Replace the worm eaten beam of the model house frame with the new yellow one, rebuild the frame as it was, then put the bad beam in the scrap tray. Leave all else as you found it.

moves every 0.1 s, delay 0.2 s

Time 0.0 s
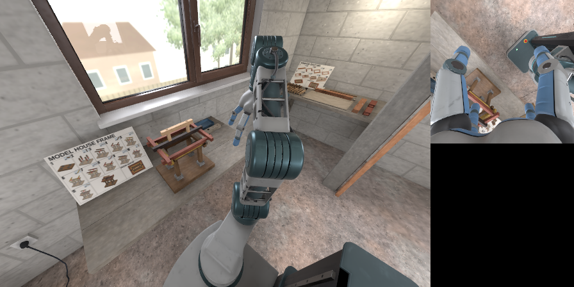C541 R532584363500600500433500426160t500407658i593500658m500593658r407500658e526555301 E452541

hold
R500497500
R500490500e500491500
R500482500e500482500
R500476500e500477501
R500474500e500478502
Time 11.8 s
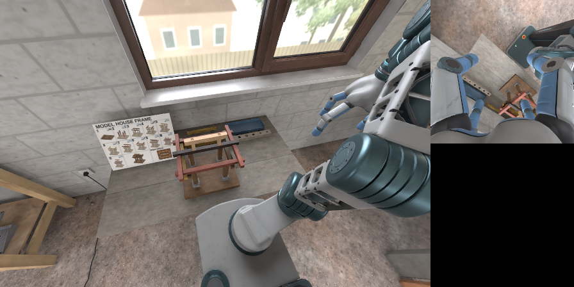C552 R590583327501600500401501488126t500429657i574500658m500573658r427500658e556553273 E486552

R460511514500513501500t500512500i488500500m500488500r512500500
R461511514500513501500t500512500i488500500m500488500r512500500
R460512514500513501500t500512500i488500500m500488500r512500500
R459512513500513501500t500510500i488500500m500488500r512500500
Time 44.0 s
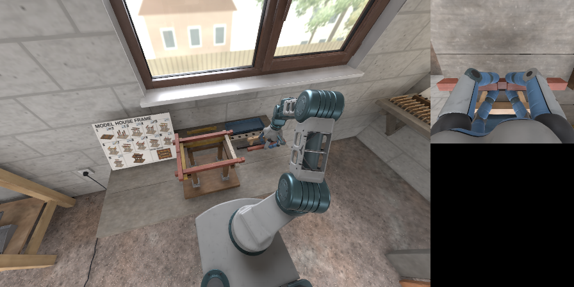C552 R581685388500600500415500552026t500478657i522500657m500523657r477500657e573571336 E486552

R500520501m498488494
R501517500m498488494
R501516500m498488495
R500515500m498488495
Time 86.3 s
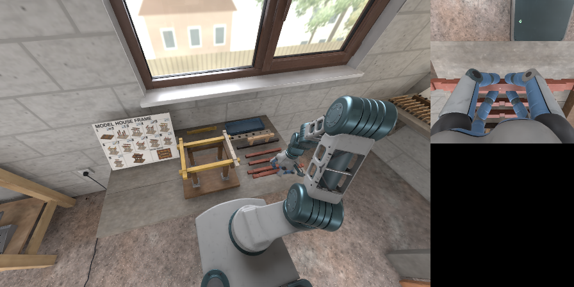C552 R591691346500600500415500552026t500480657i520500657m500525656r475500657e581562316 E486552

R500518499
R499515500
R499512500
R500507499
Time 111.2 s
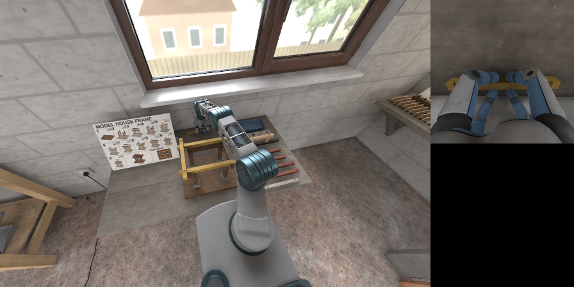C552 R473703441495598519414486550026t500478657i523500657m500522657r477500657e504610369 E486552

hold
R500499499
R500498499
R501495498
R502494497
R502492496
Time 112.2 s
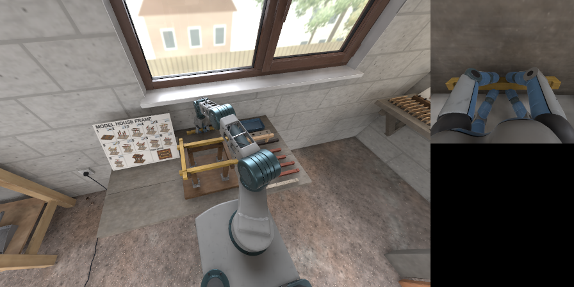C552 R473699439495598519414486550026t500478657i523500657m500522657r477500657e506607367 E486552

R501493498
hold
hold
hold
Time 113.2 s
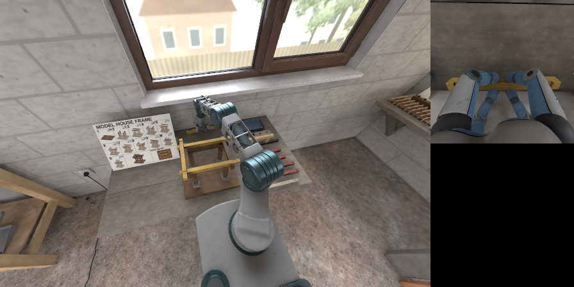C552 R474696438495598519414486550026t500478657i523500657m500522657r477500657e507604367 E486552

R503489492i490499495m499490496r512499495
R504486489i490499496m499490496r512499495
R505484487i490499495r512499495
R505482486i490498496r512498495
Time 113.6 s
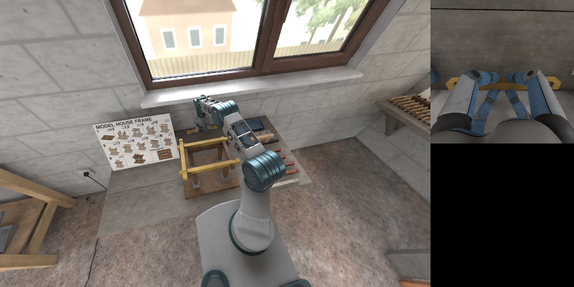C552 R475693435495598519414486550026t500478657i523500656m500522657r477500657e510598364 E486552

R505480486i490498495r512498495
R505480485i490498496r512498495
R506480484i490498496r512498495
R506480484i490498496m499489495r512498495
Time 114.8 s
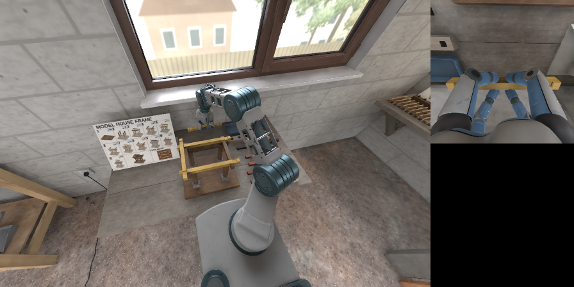C552 R483667417495598519414486550026t500478657i523500656m500522657r477500657e522574348 E486552

R507478491i490498496m499490496r512498495
R507477492500498500500i490498496m499490496r512498495
R507477492499496500500i490498496m499490496r512498495
R508477492499491499500i490498496m499490496r512498495
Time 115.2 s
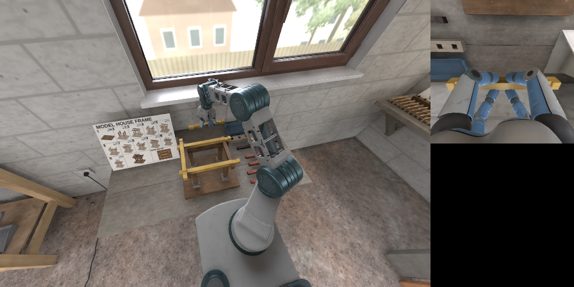C552 R486658413495598520414486549026t500478657i523500657m500522657r477500657e526570342 E486552

R509477491499485499500i490498496m499490496r512498495
R508478490499482499500i490498496m499490496r512498495
R508479490499482499500i490498496m499490496r512498495
R509480488499483499500i490498496m499490496r512498495
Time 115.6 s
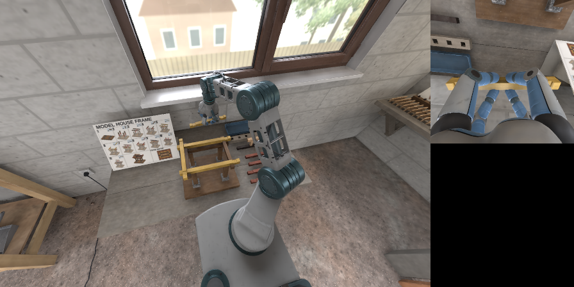C552 R489648410493598518407487535026t500478657i523500657m500522657r477500657e531565338 E486552

R510481485499483499500i490498495m499490496r512498495
R511483483499483499500i490498495m499490496r512498495
R512486483499483499500i490498496m499490496r512498495
R512488483499482499500i491498496m499490496r512498495
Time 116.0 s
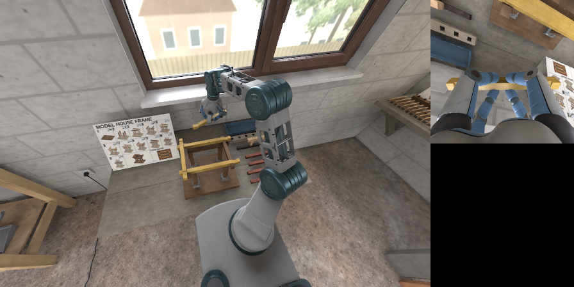C552 R493640404490598515401489510026t500478657i523500657m500522657r477500657e537561333 E486552

R512490481499482499500i491498496m499490496r512498495
R512493479499483499500i490498496m499490496r511498495
R513495478499483499500i490498496m499490496r511498495
R513497478499482499500i490498496m499490496r512498495
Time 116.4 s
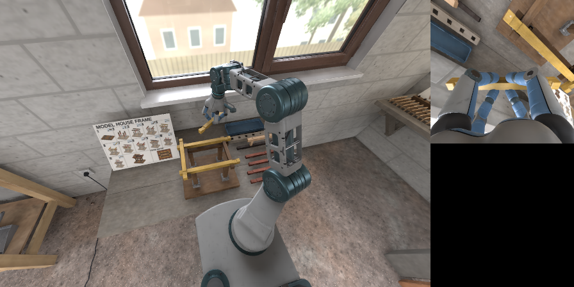C552 R498635396488599511402490484026t500478657i523500657m500522657r477500657e543558327 E486552

R513499478499483499500i490498496m499490496r511498495
R513500477499483499500i491498496m499490496r511498495
R513499477499483499500i491498496m499490496r511498495
R513499478499482499500i490498496m499491496r511498495
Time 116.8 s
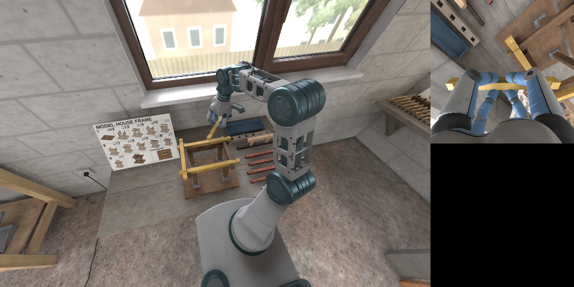C552 R503634386487599508409491460026t500478657i523500657m500522657r477500657e548555320 E486552

R513500479499482499500i490498496m499491496r511498495
R512500479499483499500i491498496m499491496r511498495
R511500479499483499500i491498496m499491496r511498495
R511502479498484499500i491498496m499491496r511498495
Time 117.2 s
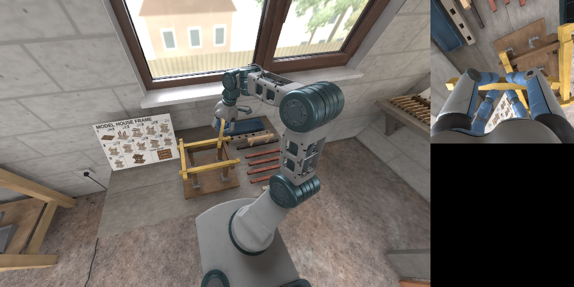C552 R509634377487599503422492438026t500478657i523500657m500522657r477500657e553553313 E486552

R510503480499485499500i491498496m499491496r511498495
R509504482499487500500i491498496m499491496r511497495
R508504484499488500500i491497496m499491496r511497495
R507505487499492499500i491497496m499491496r511497495
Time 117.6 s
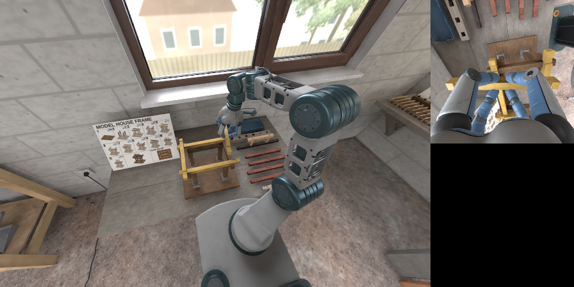C552 R513635368488599500439492421026t500478657i523500657m500522657r477500657e556552308 E486552

R506505488500496499500i491497496m499491496r511497495
R505504489i491497496m499491496r511497495
R505502490i491497496m499491496r511497495
R503502492i491497496m499491496r511497495
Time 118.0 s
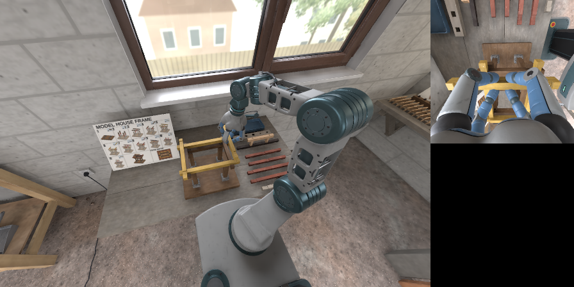C552 R516637362489599498447492416026t500478657i523500657m500522657r477500657e558552304 E486552

R503502494499500500500i491497496m499491496r511497495
R502501496i491497496m499491496r511497495
R501500497i491497495m499491496r511497495
Ri491497495m499491496r511497495
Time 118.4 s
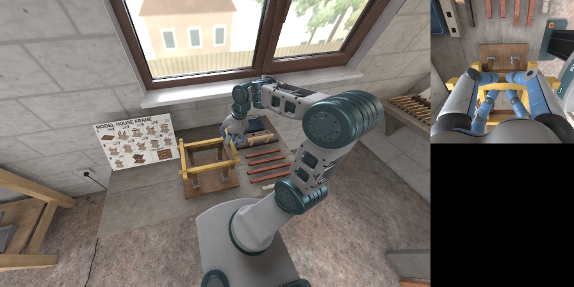C552 R517638359489599497447492416026t500478657i523500657m500522657r477500657e559551302 E486552

Ri491497496m499491496r511497495
Rt500509496i491497496m499491496r511497495
Ri491497496m499491496r511497495
Ri491497496m499491496r511497495
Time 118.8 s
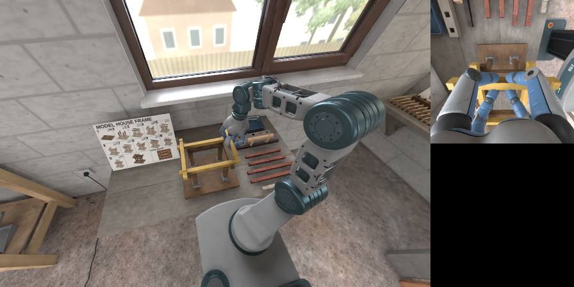C552 R517638359489599497447492416025t500478657i523500656m500522657r477500657e560551302 E486552

Ri491497496m499491496r511497495
Ri491497496m499491496r511497495
R500501500i491497496m499491496r511497495
R500503500i491497496m499491496r511497495
R500505500501500499500i491497496m499491496r511497495
R500507500i491497496m499491496r511497495
R499509500501499499500i491497496m499491496r511497495
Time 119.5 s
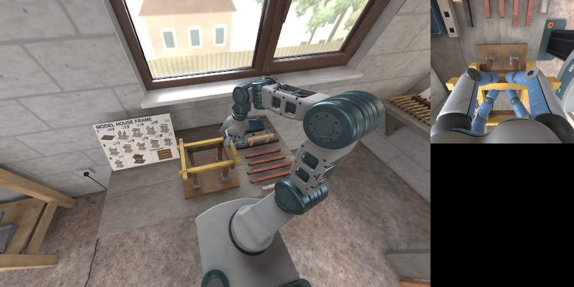C552 R517639359489599498447492416025t500478657i523500656m500522657r477500657e559551302 E486552

R500510500i491497496m499491496r511497495
R500510500i491497496m499491496r511497495
R500508501i491497496m499492496r511497495
R500506501i491497496m499492496r511497495
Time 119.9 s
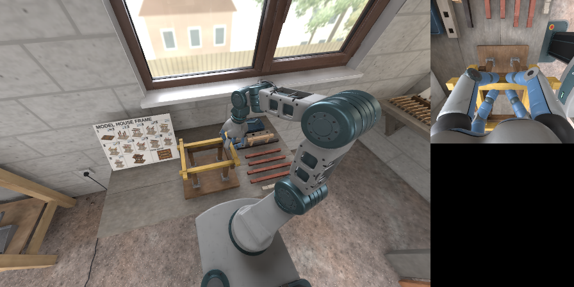C552 R517643359490599498448493415025t500478657i523500656m500522657r477500657e558551303 E486552

R500504500i491497497m499491497r511497495
R500502500i491497497m499491497r511497495
R500501500500500499500i491497497m499491497r511497495
R500500500i491497496m499491496r511497495
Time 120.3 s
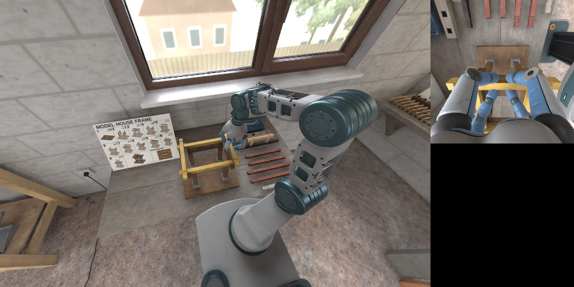C552 R517645359490599498447493415026t500478657i523500656m500523657r477500657e558552304 E486552

Ri491497496m499491496r511497495
Ri491497496m499491496r511497495
Ri491497496m499491496r511497495
Ri491497496m499491496r511497495
Ri491497496m499491496r511497495
R501500499i491497496m499491496r511497495
R501500499500501500500i491497496m499492496r511497495
R500501499i491497496m499492496r511497495
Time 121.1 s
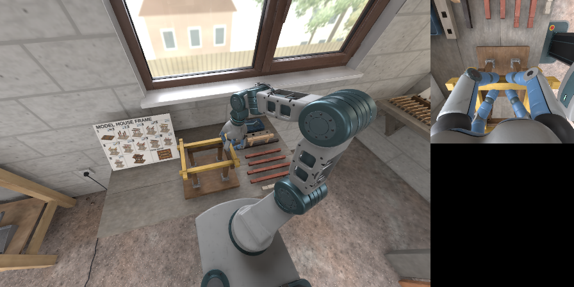C552 R517645359491600498447494415025t500478657i523500657m500522657r477500657e558552304 E486552

Ri491497496m499492496r511497495
R500502500i491497496m499491497r511497495
R500502500i491497496m499491497r511497495
R500503500i491497496m498491497r511497495
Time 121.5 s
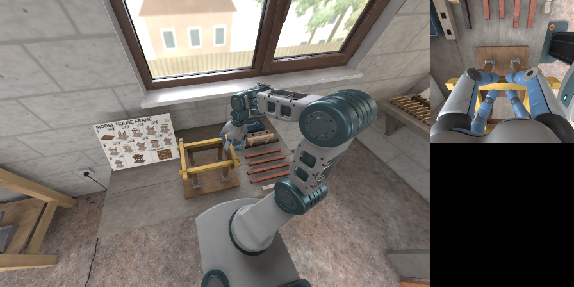C552 R517646358491600498447494416026t500478657i523500657m500523657r477500657e558552304 E486552

R499503501i491497496m498491496r511497495
R499503500i491497496m498491496r511497495
R499502500i491497496m498491496r511497495
R499502500i491497496m498492496r511497495
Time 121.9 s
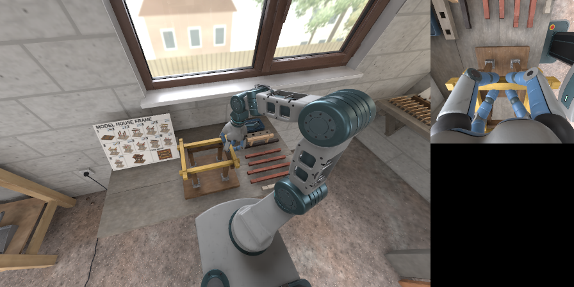C552 R517647359491600498447494416025t500478657i523500657m500523657r477500657e557552304 E486552

R500502501i491497496m498492496r511497495
Ri491497496m498492496r511497495
R500501500i491497496m498492497r511497495
Ri491497496m498491497r511497495
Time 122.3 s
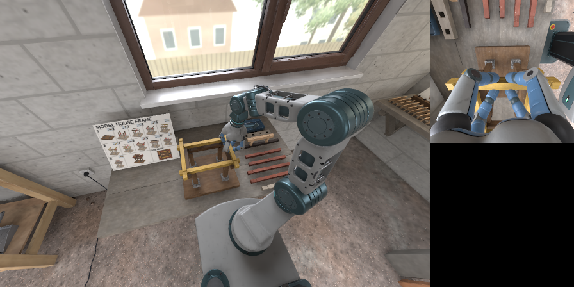C552 R517648359491600498447494416026t500478657i523500656m500523657r477500657e557552305 E486552

Ri492497496m498491497r511497495
Ri492497496m498491496r511497495
Ri492497496m498492496r511497495
Ri491497496m498492496r511497495
Ri491497497m498492497r511497496
Ri492497497m498492497r511497496
Rt500504498i496498498m499496498r506498498
Rt500499500i500500499m500500499r500500499
Rt500498500i502500500m500502500r498500500
Rt500496500i504500500m500504500r496500500
Rt500489500i511500500m500510500r490500500
Rt500482500i519500501m500518500r483500500
Rt500487500i512500501m500513500r487500500
Rt500494500m500507500r493500500
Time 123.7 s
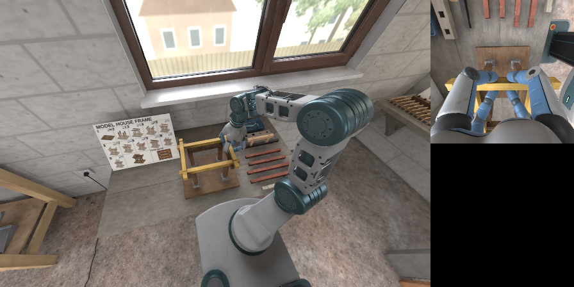C552 R517648359491600498447494416042t500469657i531500656m500530657r470500657e557552305 E486552

Rr499500500
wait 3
R500499499
R500497499
R500494498
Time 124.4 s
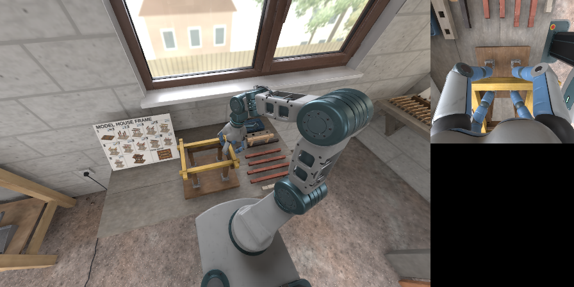C552 R517648358491600498447494416061t500460657i540500657m500540657r460500657e557552304 E486552

R500491499
R500489500
R500488501500501500500
R501488500499507500500
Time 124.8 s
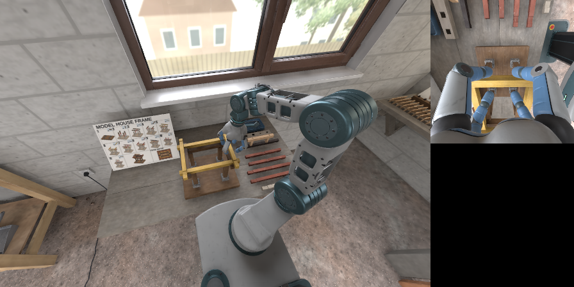C552 R517644358491600498447494416061t500460657i540500657m500540657r460500657e558551303 E486552

R501489500499514499500
R502489500499517499500
R504489499499518499500
R507490498499518499500
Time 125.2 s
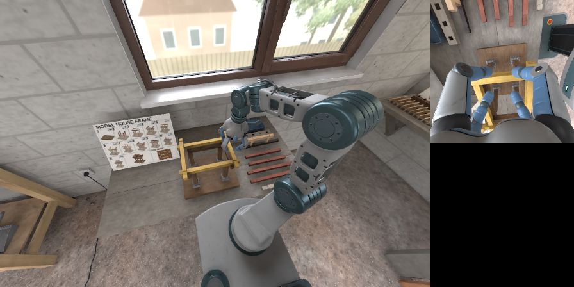C552 R518640358492600499433494426061t500460657i540500657m500540657r460500657e559551301 E486552

R508492497500518499500
R509494497499518499500
R510494497499518499500
R510496497499518499500
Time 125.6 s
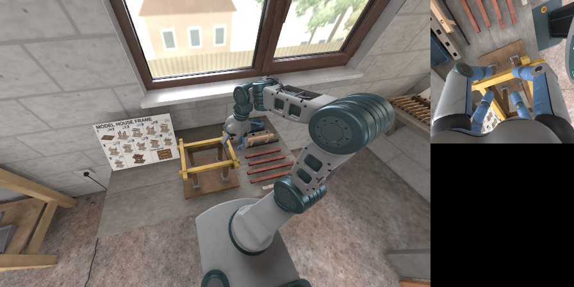C552 R521636357493600500416494446061t500460657i540500657m500540657r460500657e561550298 E486552

R511498496499518499500
R511500496499518498500
R511500497499518498500
R511500496499518499500
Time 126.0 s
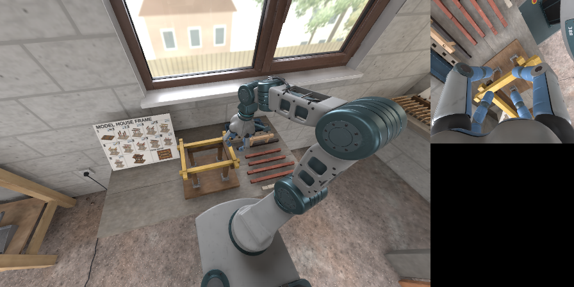C552 R526635356495600501404495471061t500460657i540500657m500540657r460500657e563550295 E486552

R511500496500518499500
R511500496500518499500
R510500496499518499500
R511500497499518499500
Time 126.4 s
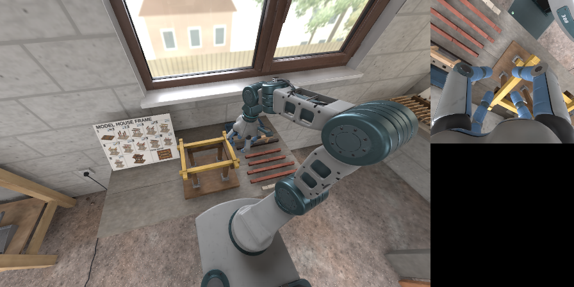C552 R530635354496600502400496497061t500460657i540500657m500540657r460500657e565550291 E486552

R511500497499518499500
R510499497499518499500
R511499497499517499500
R511499497499517499500
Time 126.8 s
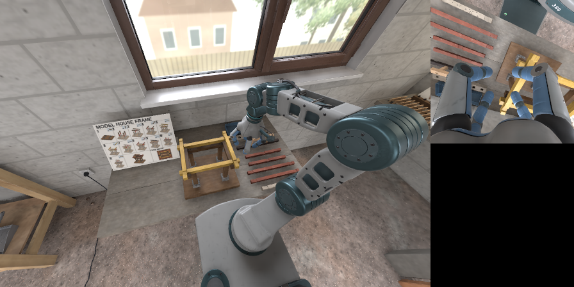C552 R535635352498600501403498524061t500460657i540500657m500540657r460500657e566550289 E486552

R510499497499516499500
R508499498499513499500
R506499499500510499500
R504500500500507499500
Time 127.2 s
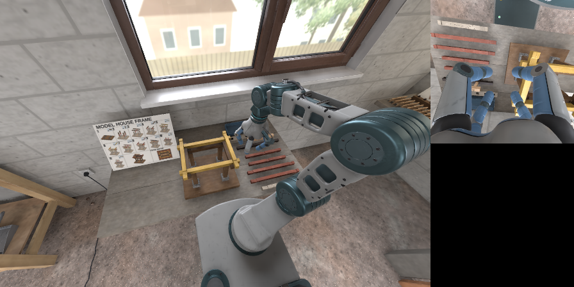C552 R539634351499600500411499546061t500460657i540500657m500540657r460500657e567550287 E486552

R502500499500504499500
hold
R500500500
R500500500500500500500
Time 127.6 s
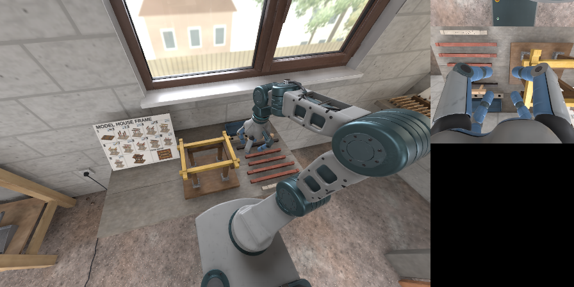C552 R540634351500600500415500552061t500460657i540500657m500540657r460500657e567550287 E486552

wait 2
R504502500
R510504500
R517506499
R524509499
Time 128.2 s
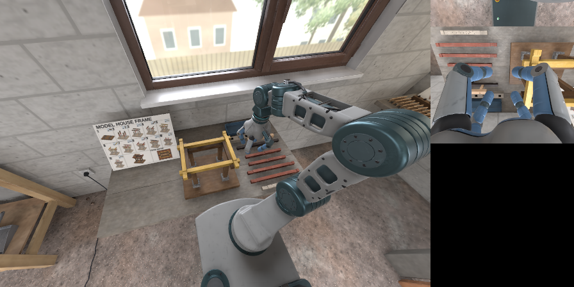C552 R542635351500600500415500552061t500460657i540500657m500540657r460500657e567550286 E486552

R532514498
R538517498
R541519497
R542521496
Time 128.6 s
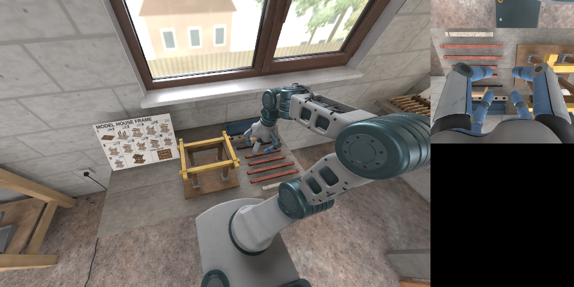C552 R553640350500600500415500552061t500460657i540500657m500540657r460500657e568550284 E486552

R542523496
R542525496
R538529497
R533532497
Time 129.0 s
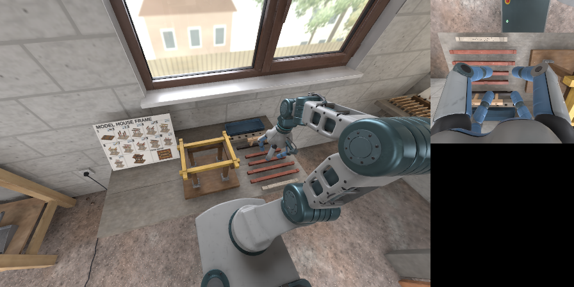C552 R571649349500600500415500552061t500460657i540500657m500540657r460500657e570550286 E486552

R528536497
R524538497
R517538498
R510538499
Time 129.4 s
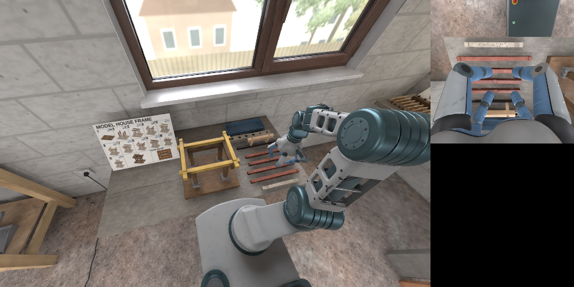C552 R584663347500600500415500552061t500460657i540500657m500540657r460500657e574552295 E486552

R506537499
R504536499e509515524
R504533499
R504530499
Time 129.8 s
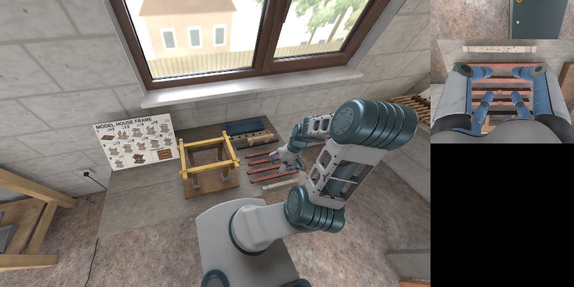C552 R589680347500600500415500552061t500460657i540500657m500540657r460500657e578558306 E486552

R502527501
R501525501
R500522501
R500519501
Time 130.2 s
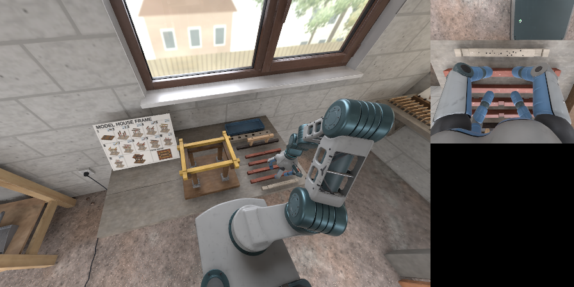C552 R590692347500600500415500552061t500460657i540500657m500540657r460500657e581564315 E486552

R499516500
R500514499
R500512499
R501509500
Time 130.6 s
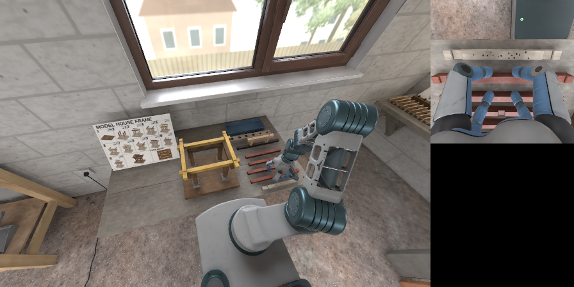C552 R590700347500600500415500552061t500460657i540500657m500540657r460500657e583569321 E486552

R500506500
R500504499
hold
hold
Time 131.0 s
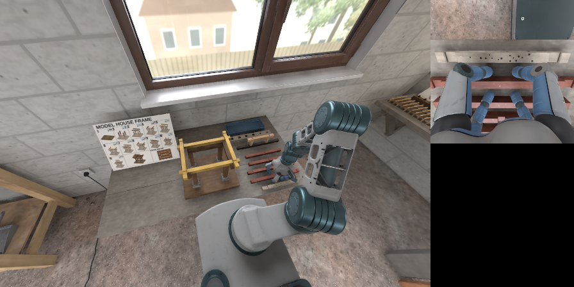C552 R590704347500600500415500552061t500460657i540500657m500540657r460500657e583571323 E486552

hold
Rt500504500i495500500m500496500r505500500
hold
Rt500504500m500496500r505500500
Rt500504500i495500500m500496500r505500500
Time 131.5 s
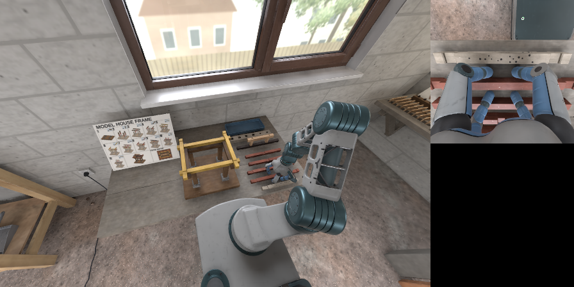C552 R590704346500600500415500552056t500463657i537500657m500538657r463500657e583571323 E486552

Rt500504500m500496500r505500500
Rt500504500i495500500m500496500r505500500
Rt500504500i495500500m500496500r505500500
Rt500504500i495500500m500496500r505500500
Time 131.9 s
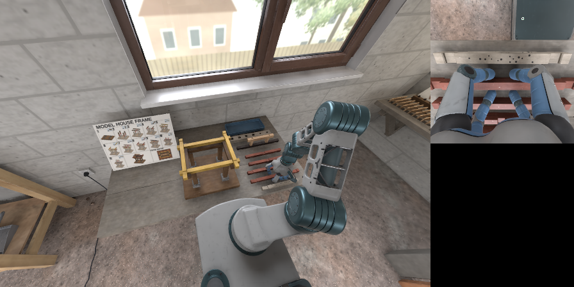C552 R590704346500600500415500552047t500468657i532500657m500533657r469500657e583571323 E486552

Rt500504500i495500500m500496500r505500500
Rt500504500i495500500m500496500r505500500
Rt500504500i495500500m500496500r505500500
Rt500504500i495500500m500496500r505500500
